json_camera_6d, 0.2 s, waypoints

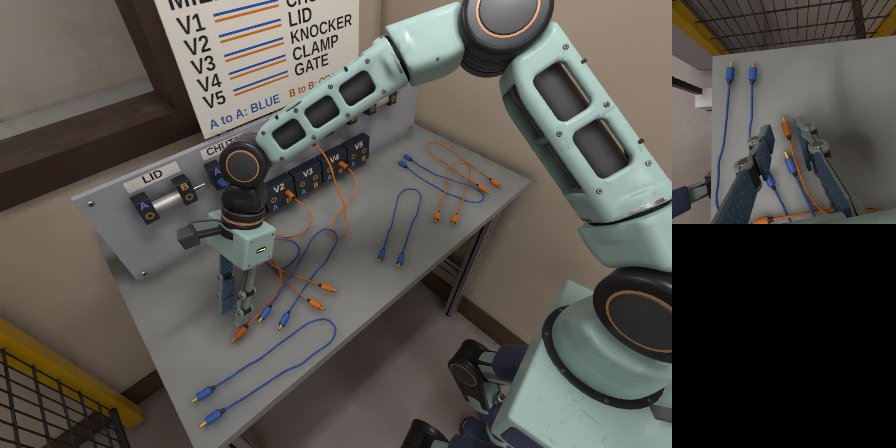R -184 151 604, -21 87 45, -78 -43 46, 30. Camera 1420, -4 -69 -72
{"arm": {"position": [-0.184, 0.151, 0.604], "rotation": [-0.587, 0.255, -0.768, -0.781, -0.427, 0.455], "gripper": 0.030}}

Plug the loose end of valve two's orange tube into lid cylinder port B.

{"arm": {"position": [-0.183, 0.159, 0.608], "rotation": [-0.579, 0.255, -0.774, -0.787, -0.423, 0.449], "gripper": 0.030}}
